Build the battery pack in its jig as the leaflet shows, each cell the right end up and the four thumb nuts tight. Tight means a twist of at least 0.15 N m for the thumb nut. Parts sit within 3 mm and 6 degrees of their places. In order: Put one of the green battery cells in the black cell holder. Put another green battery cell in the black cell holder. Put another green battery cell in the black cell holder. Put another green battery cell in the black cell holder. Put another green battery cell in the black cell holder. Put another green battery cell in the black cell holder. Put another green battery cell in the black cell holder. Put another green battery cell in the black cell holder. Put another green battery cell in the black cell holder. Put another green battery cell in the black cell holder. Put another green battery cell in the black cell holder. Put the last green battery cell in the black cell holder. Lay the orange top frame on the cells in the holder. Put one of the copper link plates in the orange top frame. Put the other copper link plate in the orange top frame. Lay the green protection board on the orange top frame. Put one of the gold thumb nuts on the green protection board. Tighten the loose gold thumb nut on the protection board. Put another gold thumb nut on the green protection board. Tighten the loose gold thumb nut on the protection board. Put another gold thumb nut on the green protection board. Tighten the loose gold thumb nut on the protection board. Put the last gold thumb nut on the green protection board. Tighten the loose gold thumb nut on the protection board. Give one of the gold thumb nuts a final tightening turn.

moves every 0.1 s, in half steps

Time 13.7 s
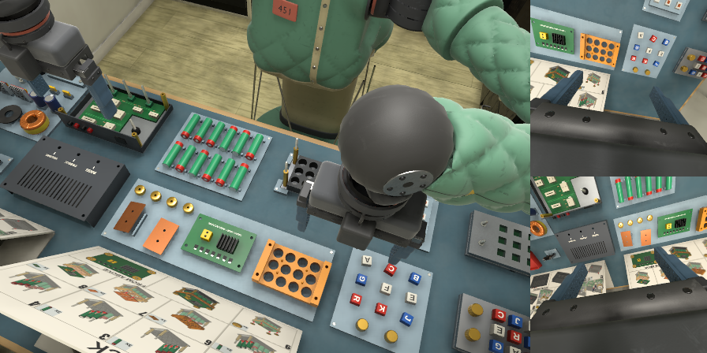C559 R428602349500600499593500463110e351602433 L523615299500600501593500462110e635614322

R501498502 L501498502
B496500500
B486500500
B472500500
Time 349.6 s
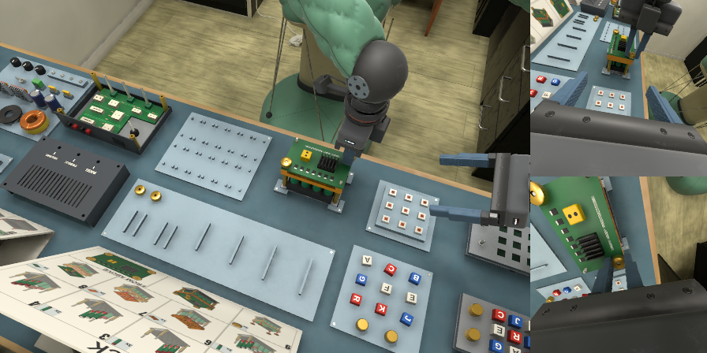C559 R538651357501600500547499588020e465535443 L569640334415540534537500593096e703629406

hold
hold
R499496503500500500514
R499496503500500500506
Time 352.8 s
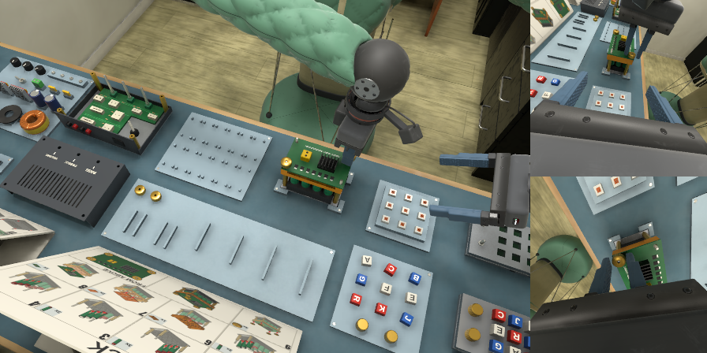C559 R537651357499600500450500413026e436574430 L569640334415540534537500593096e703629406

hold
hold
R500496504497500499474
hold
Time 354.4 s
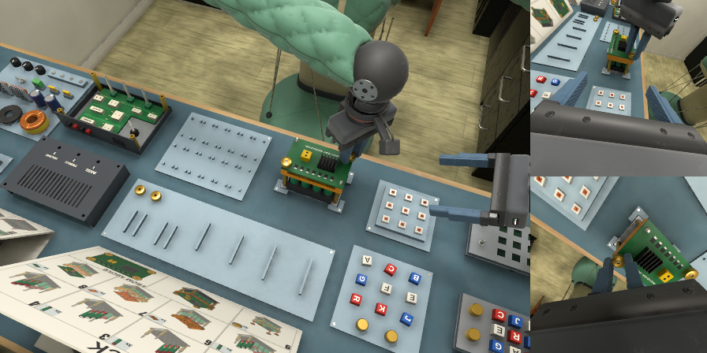C559 R537651358499600501412500452020e438569431 L569640334415540534537500593096e703629406

R498496501498560501500e519484499
R498496501498558501500
R498496501498536501500
R498496501500516500500
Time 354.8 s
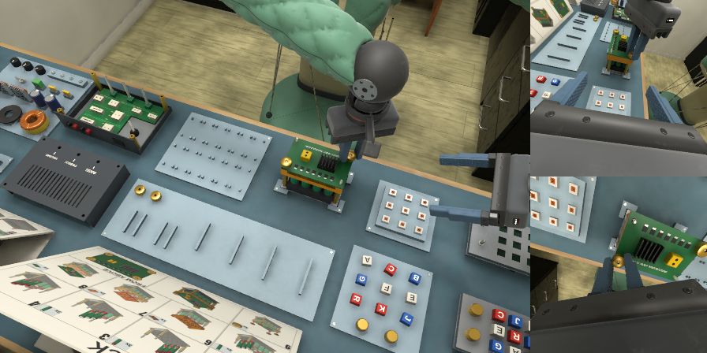C559 R538651358500600501402500482020e440565432 L569640334415540534537500593096e703629406

hold
hold
R498496501497524499500
R498496501498548501500
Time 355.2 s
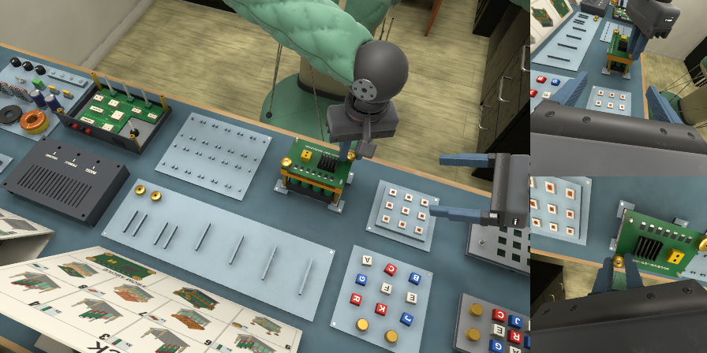C559 R538651358500600501400500494020e440564433 L569640334415540534537500593096e703629406

R498496501500560500500e523484498
R498496501500558500500
R496496501498538501500
hold
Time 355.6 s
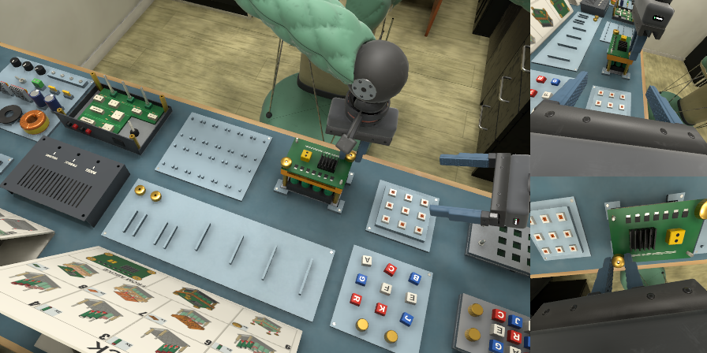C559 R538651358500600501404500526020e443559434 L569640334415540534537500593096e703629406

R496496501
hold
R496496501500504500500
R496496501500524500500
R496496501500548500500
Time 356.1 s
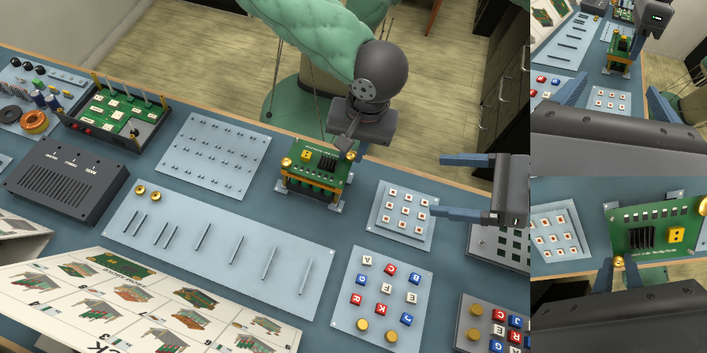C559 R538651358500600501406500533020e443558434 L569640334415540534537500593096e703629406

R496496501500560500500
R496496501500556500500
R496498501500536500500
hold
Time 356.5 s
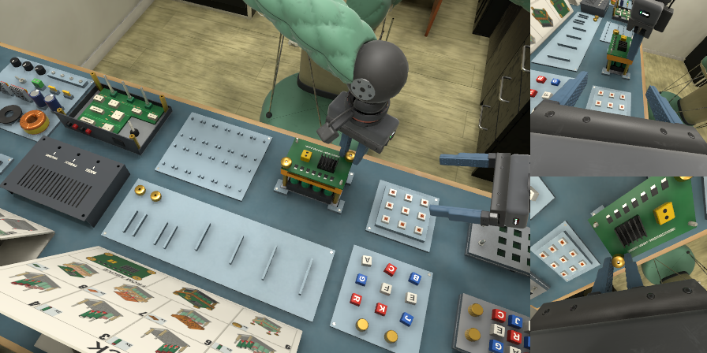C559 R538651357501600501423500564020e446555435 L569640334415540534537500593096e703629406

hold
hold
R496496501501526502500
R496496501501550502500e531484497
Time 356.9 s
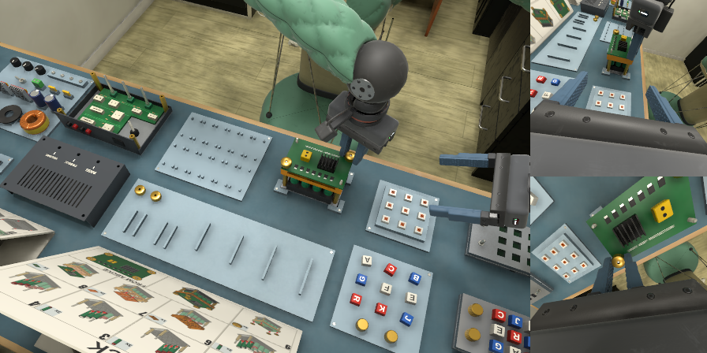C559 R538651357501600501428500570020e446554436 L569640334415540534537500593096e703629406

R496496501501560502500
R496496501498558501500
R494496502498540501500
hold
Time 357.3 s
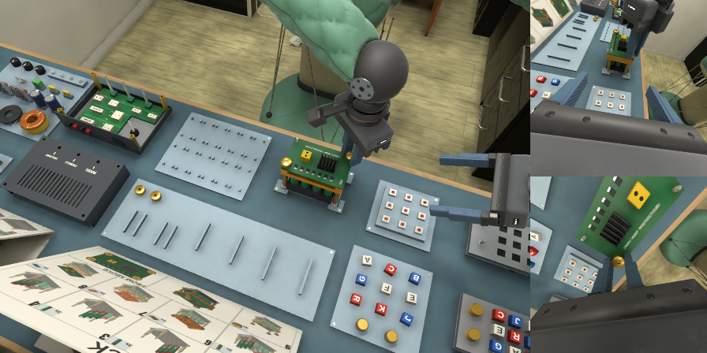C559 R538651357501600500458500591020e451548438 L569640334415540534537500593096e703629406

hold
hold
R497496503501526502500
R497496503501550502500
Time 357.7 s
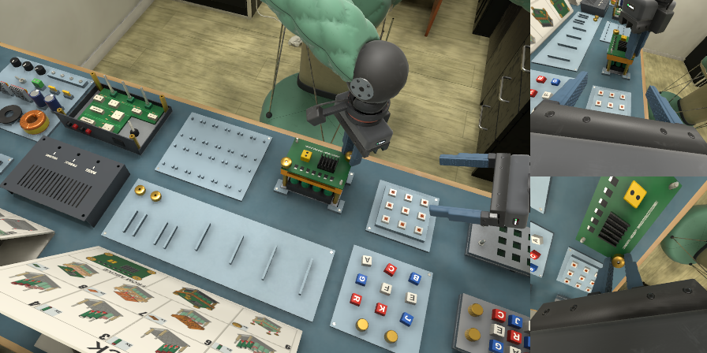C559 R538651357501600500465500594020e452547438 L569640334415540534537500593096e703629406

R497496503500560500500
R495496504500558500500
R495496504501538502500
R495496504501516502500
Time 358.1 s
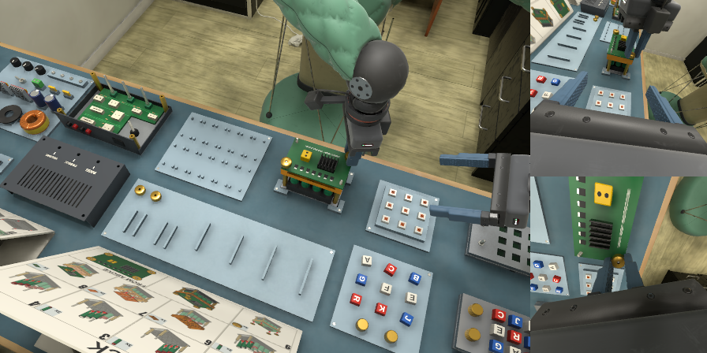C559 R539651357501600500500500600020e456542440 L569640334415540534537500593096e703629406

hold
hold
R495496504500526500500
R497496503500550500500
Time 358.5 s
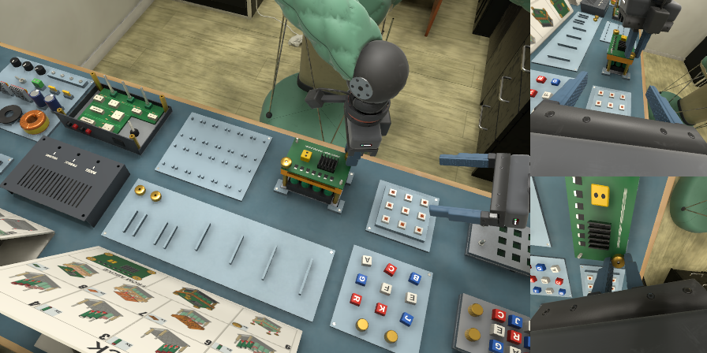C559 R538651357502600500508500600020e457541440 L569640334415540534537500593096e703629406

R497496503501560502500
R497496503501558502500
R499496503500538500500
hold
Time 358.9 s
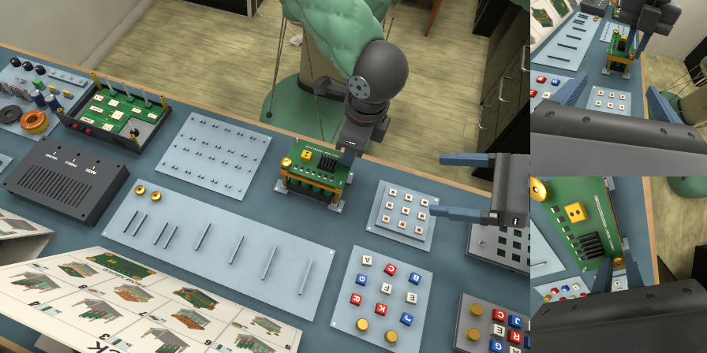C559 R538651357501600500543500590021e463537442 L569640334415540534537500593096e703629406

R499496503
hold
R499496503500500500515
R499496503500500500505
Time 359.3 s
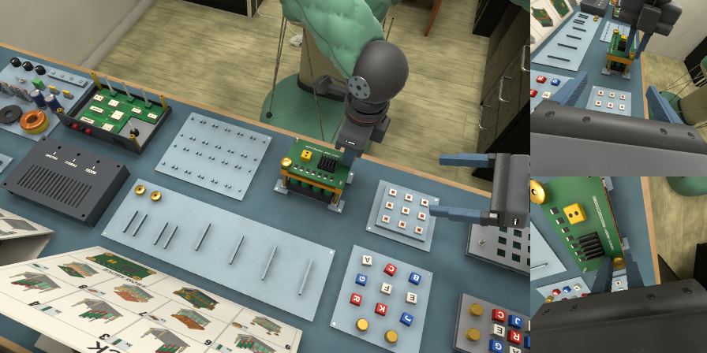C559 R538651357501600500544500590031e463537442 L569640334415540534537500593096e703629406

hold
hold
hold
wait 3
R500488504
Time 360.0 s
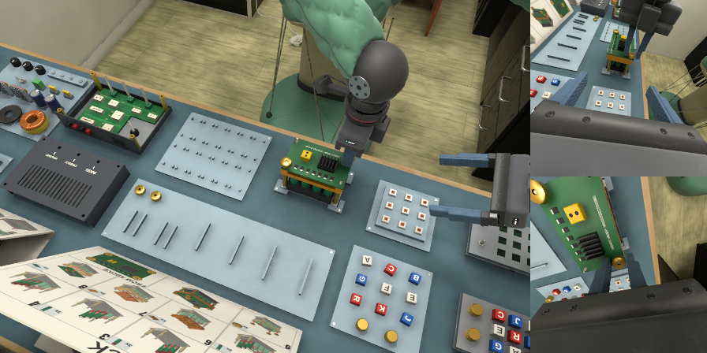C559 R538651357501600500544500590026e463537442 L569640334415540534537500593096e703629406

R501476504
R500466504
R497464503500498500503
R485466501500484500500
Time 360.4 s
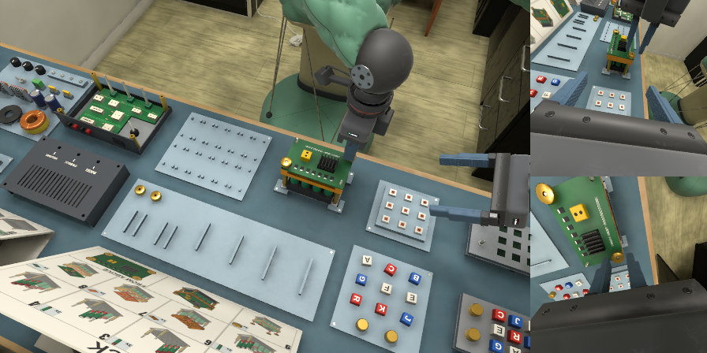C559 R538646357501600500544500590026e462534444 L569640334415540534537500593096e703629406

R472472500500466500500
R456484497500454500500
R447496496499448498500
R435502497500444500500
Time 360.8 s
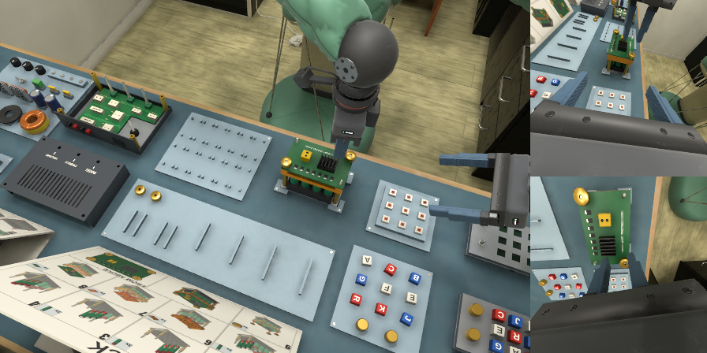C559 R530643356501600500515500599029e452538445 L569640334415540534537500593096e703629406

R428504497500442500500
R419506496500438500500
R415508495500436500500
R409510496498432501500
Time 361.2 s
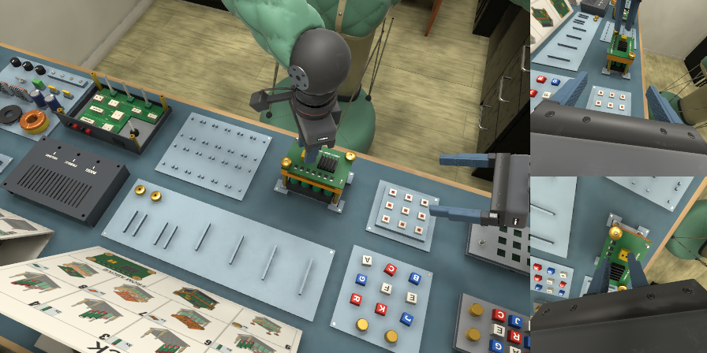C559 R514644355501600501471499596029e436546446 L569640334415540534537500593096e703629406

R404512493498430501500e431554504
R399512493498428501500
R403510491500426500500
R403510491500426500500
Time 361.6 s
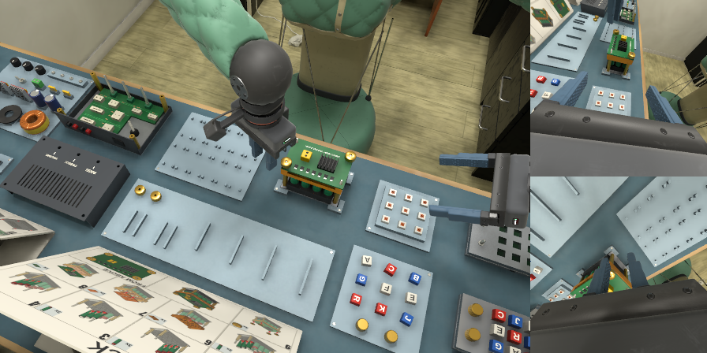C559 R494647353501600501428500569029e420556450 L569640334415540534537500593096e704629406

R398512491500424500500
R399514493498424501500e447556511
R404512493498424501500
R406514495499424503500
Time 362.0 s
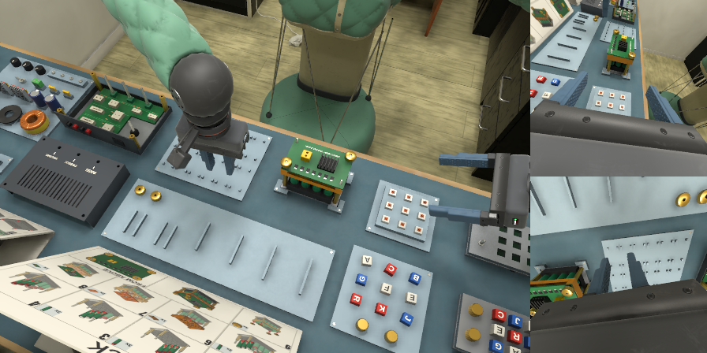C559 R473650351500600501402500521029e406566455 L569640334415540534537500593096e704629406

R412514494500426500500
R417516495500426500500
R421516493500428500500e472546504
R428516495498432501500
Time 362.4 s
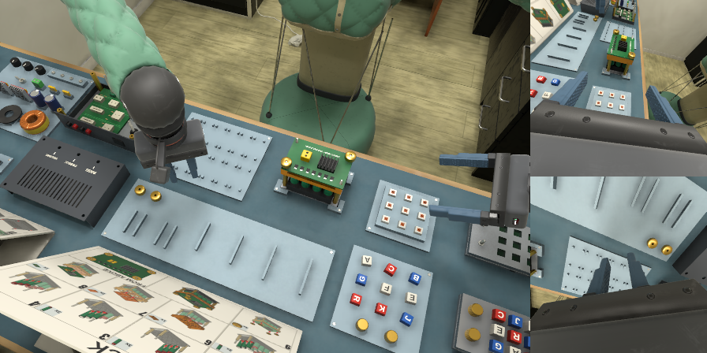C559 R455654349500600501405500468029e397575459 L569640334415540534537500593096e704629406

R433514497498432501500
R442516498498436501500
R454518498500440500500
R470524499500444500500e498532488
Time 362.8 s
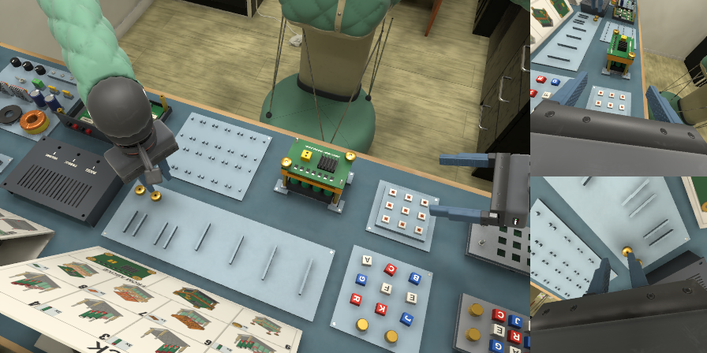C559 R443658348500600500429500429029e391582462 L569640334415540534537500593096e704629406

R481528501500446500500
R488532502498450501500
R490534502498458501500
R490530502500474500500
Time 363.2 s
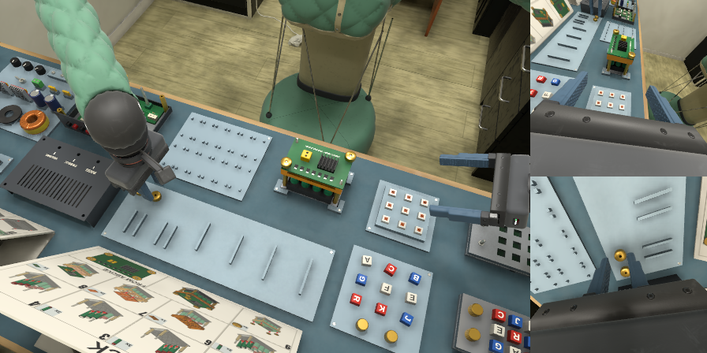C559 R440665347500600499459499409029e390587462 L569640334415540534537500593096e704629406

R493524503
R496510501
hold
hold
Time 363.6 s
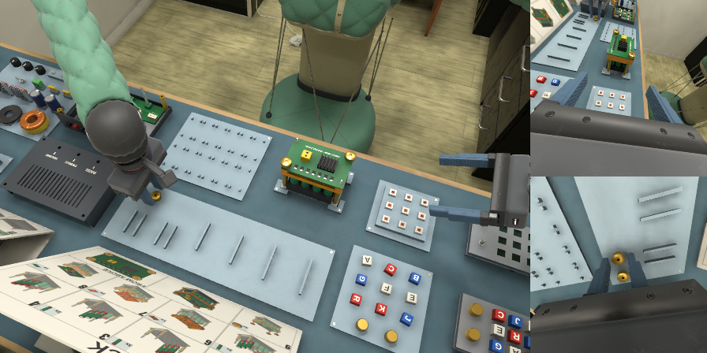C559 R439669347500600500463500407029e389589462 L569640334415540534537500593096e704629406

hold
R499500503
R499502503
R499504503
R499504503
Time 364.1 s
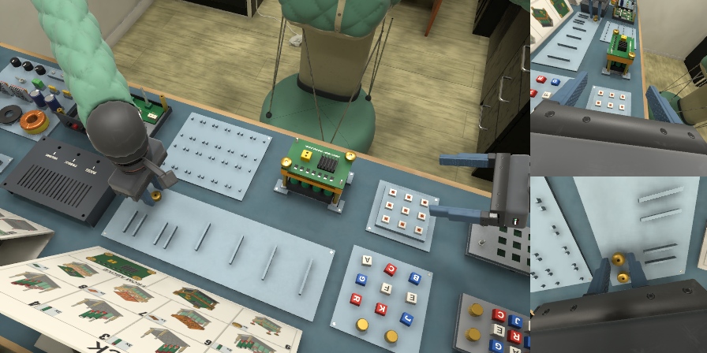C559 R439669347500600500463500407029e389590462 L569640334415540534537500593096e704629406

R500504504
R500502504
R501500502
hold
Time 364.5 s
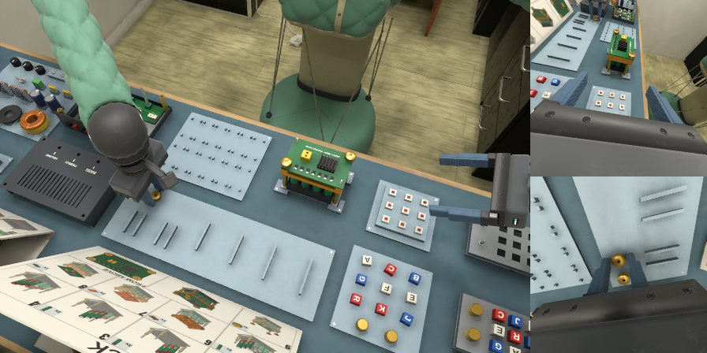C559 R439670347500600500463500407029e389590461 L569640334415540534537500593096e704629406

R499498503
hold
hold
hold
R501498502500500500471
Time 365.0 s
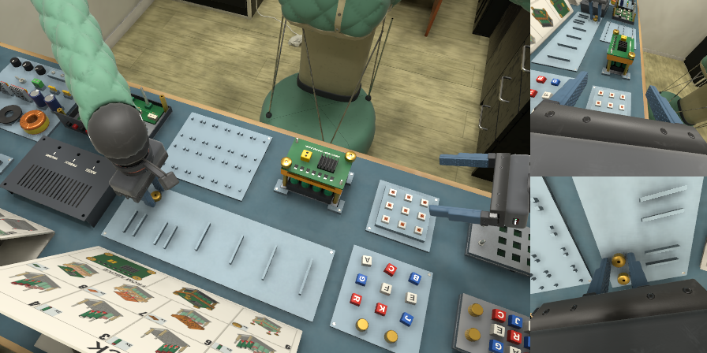C559 R439671347500600500463500407029e389590461 L569640334415540534537500593096e704629406

hold
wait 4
R499496503
hold
hold
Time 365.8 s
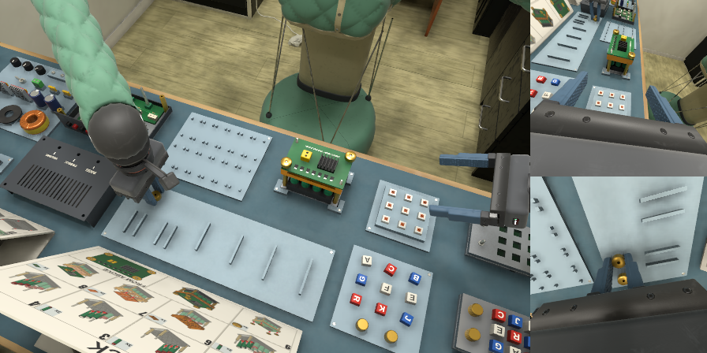C559 R439671347500600500463500407021e389590461 L569640334415540534537500593096e704629406

R499486503
R499474503498496501500
R500462504498484501500
R503456503500470500500e510490492
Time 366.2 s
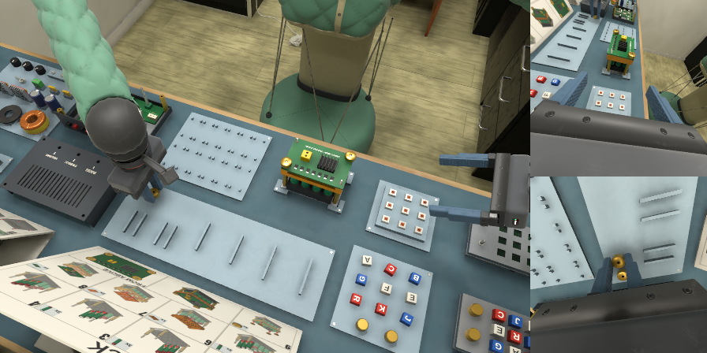C559 R439667347499600499467499406021e389589462 L569640334415540534537500593096e704629406

R515440501500460500500
R532428499500454500500
R547424500500450500500
R553432499500446500500
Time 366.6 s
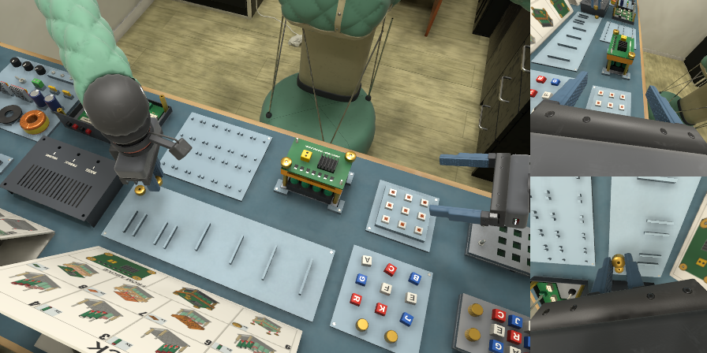C559 R445654346500600499498499400021e391584461 L569640334415540534537500593096e704629406

R563452498500442500500
R570476499500442500500e535500461
R577488499500440500500
R583488499500438500500
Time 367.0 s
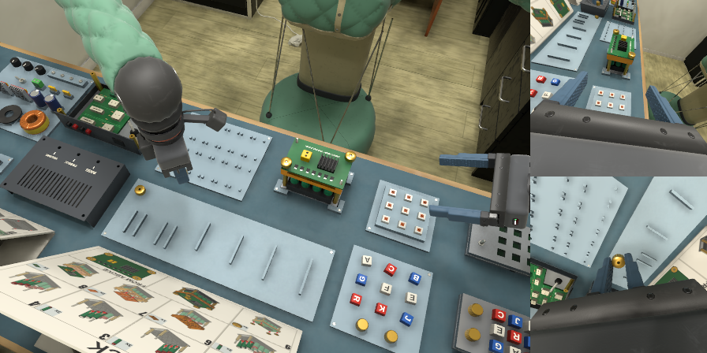C559 R459647346500600499540499408021e397582456 L569640334415540534537500593096e704629406

R589490499500436500500
R596488500500434500500e547508448
R600488499499432498500
R599488497499432498500
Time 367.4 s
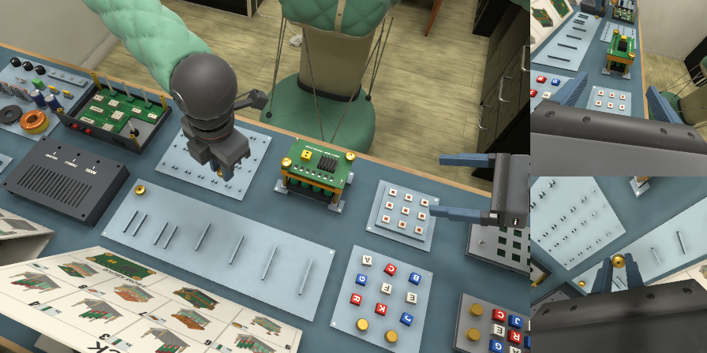C559 R479645345500600499578499437021e405582448 L569640334415540534537500593096e704629406

R597494496500434500500
R599492497500434500500e563512446
R599492497500436500500
R596490498497438499500
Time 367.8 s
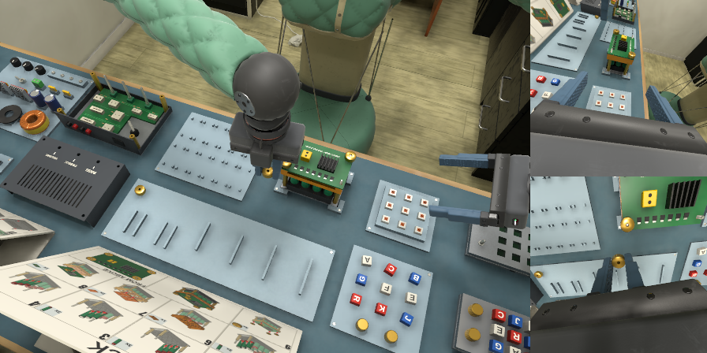C559 R500644343500600500598499480021e416583439 L569640334415540534537500593096e704629406

R591494498497438499500
R582494497500440500500
R578496498500442500500e562514455
R570494499500446500500
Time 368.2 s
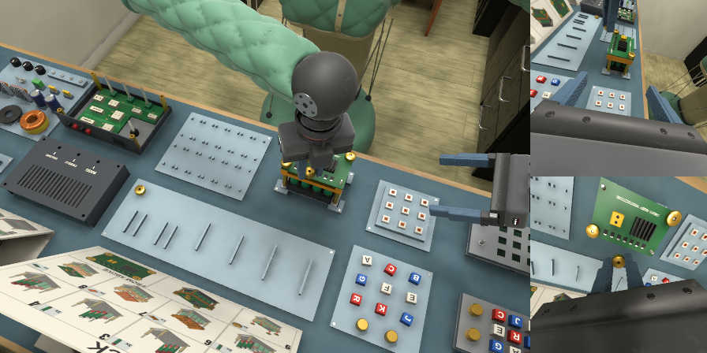C559 R519644343501600500597499524021e426585431 L569640334415540534537500593096e703629406

R563494502497448499500
R552498502498452501500
R537506501500456500500
R524514502500462500500
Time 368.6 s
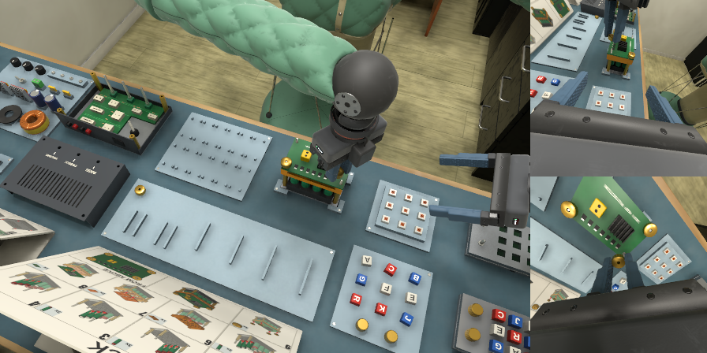C559 R530644343501600500583500556021e434587426 L569640334415540534537500593096e703629406

R513520501499476498500
R509518501
R505510502
hold
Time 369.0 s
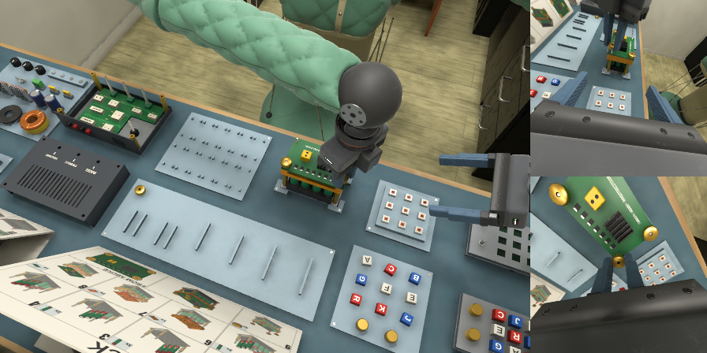C559 R532648342502600500576499565021e435590425 L569640334415540534537500593096e703629406

hold
R499498503
hold
hold
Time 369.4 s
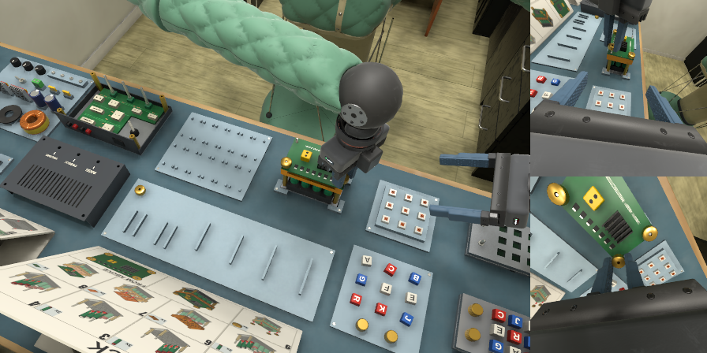C559 R533648342502600499576499565021e435590425 L569640334415540534537500593096e704629406

R497496503
hold
R497498503
R499500503
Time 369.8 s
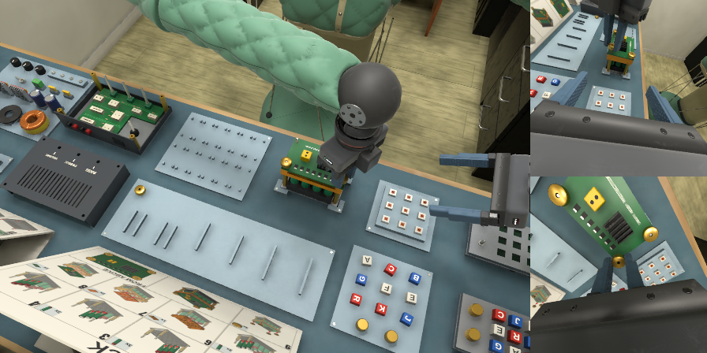C559 R532648342502600499576499565021e434591425 L569640334415540534537500593096e704629406

R499502503
R499502503
R500502504
hold
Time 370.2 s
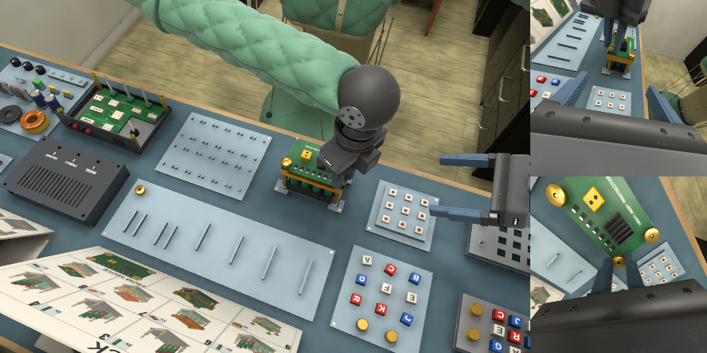C559 R532650343501600500576499565021e434591425 L569640334415540534537500593096e704629406

R499498503
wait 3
R500500504
R500502504
R499504503
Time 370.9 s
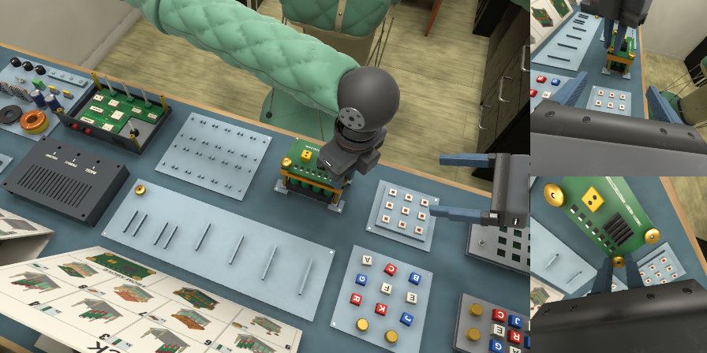C559 R532650342502600499576499565021e434591425 L569640334415540534537500593096e704629406

R499504503
hold
hold
R499504503500546500500e517496494
R499504503500590500500
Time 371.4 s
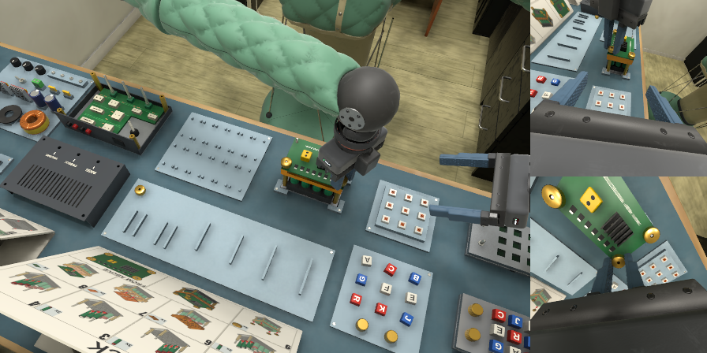C559 R532650342502600499583499556021e435591425 L569640334415540534537500593096e703629406

R499502503502612499500
R499502503502614499500
R499502503500614500500e519482495
R499502503500614500500
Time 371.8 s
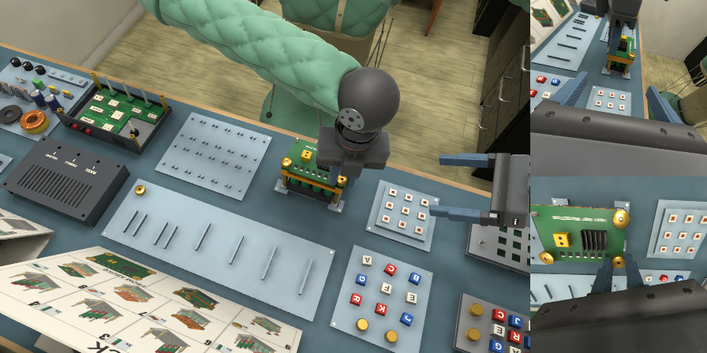C559 R532650342501600499598499479021e436585426 L569640334415540534537500593096e703629406

R499502503500614500500
R499502503500612500500e520482497
R499502503500614500500
R499502503500614500500
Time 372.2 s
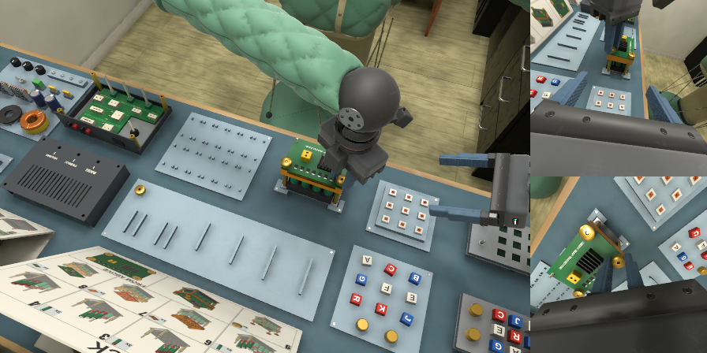C559 R531650343500600499552499414021e438579427 L569640334415540534537500593096e703629406

R499502503500614500500e523480498
R499502503500614500500
R499502503500616500500e525474499
R499502503500612500500
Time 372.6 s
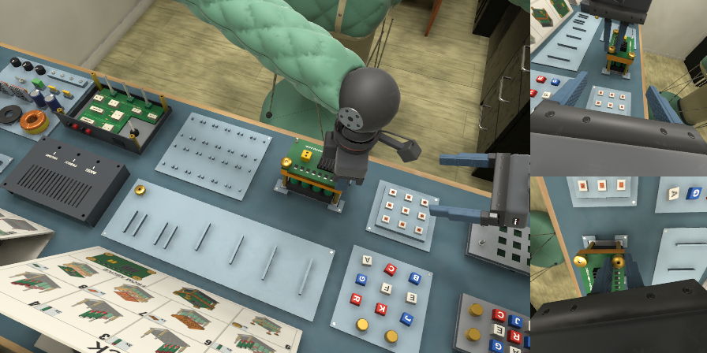C559 R531650343499600500473500404021e440572429 L569640334415540534537500593096e703629406

R499502503500614500500
R499502503500614500500e532472499
R498502501500612500500
R498502501500612500500
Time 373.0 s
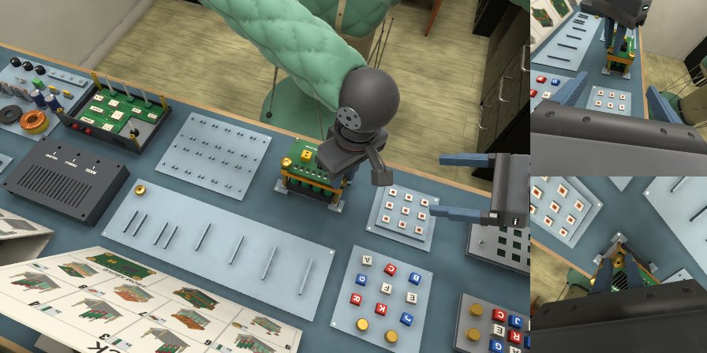C559 R532651344500600500412500453021e445564431 L569640334415540534537500593096e703629406

R498502501500614500500e539470501
R498500501500614500500
R498500501501612502500
R498500501501616502500
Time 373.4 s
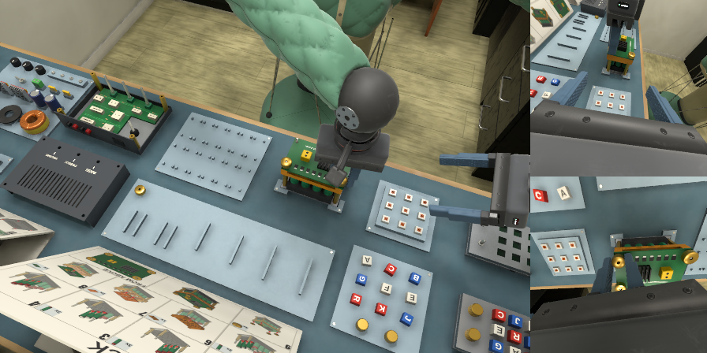C559 R532651344501600501405500532021e451555433 L569640334415540534537500593096e703629406

R498500501500614500500e554466501
R499500503498614501500
R498500501499614503500
R498500501501614502500
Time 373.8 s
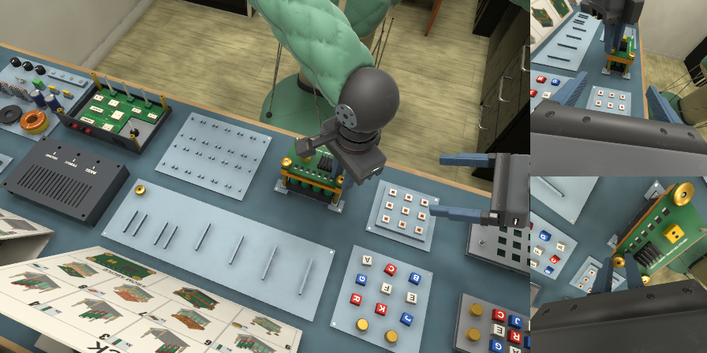C559 R533651343501600501458500591021e460545436 L569640334415540534537500593096e703629406

R498500501500614500500
R498500501500612500500
R499500503500612500500
R499500503500606500500
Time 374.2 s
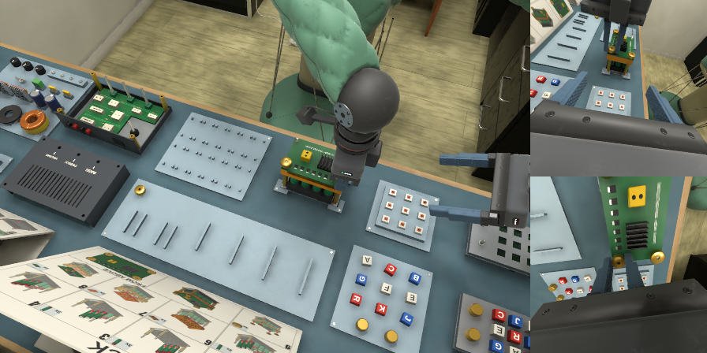C559 R533651343502600500537499593021e472537440 L569640334415540534537500593096e703629406

R499500503501570502500
hold
hold
hold
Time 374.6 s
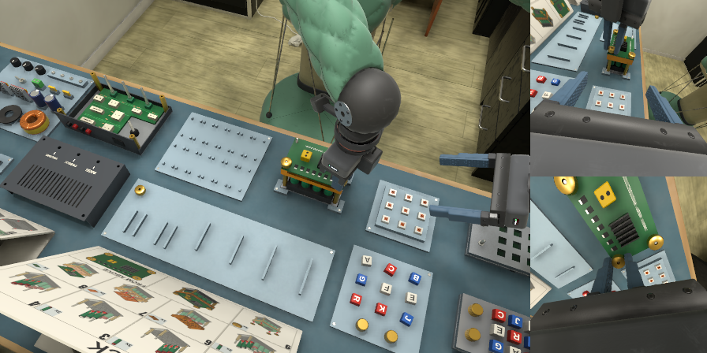C559 R532651343501600500564499577021e478534441 L569640334415540534537500593096e703629406

R499500503498500501515
R499500503498500501505
hold
hold
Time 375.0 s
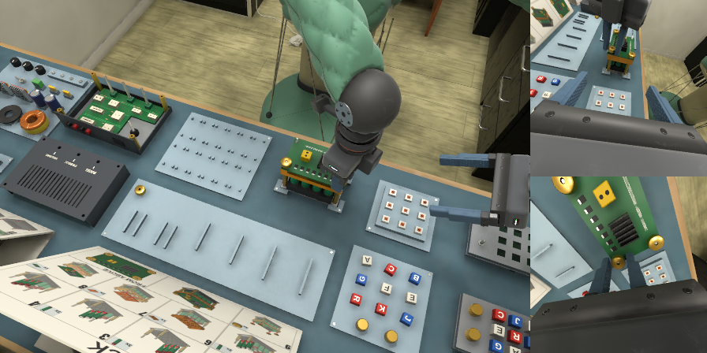C559 R533651343501600500564500577026e478534441 L569640334415540534537500593096e703629406

hold
hold
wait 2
R499490503500456500500
R497484503500410500500
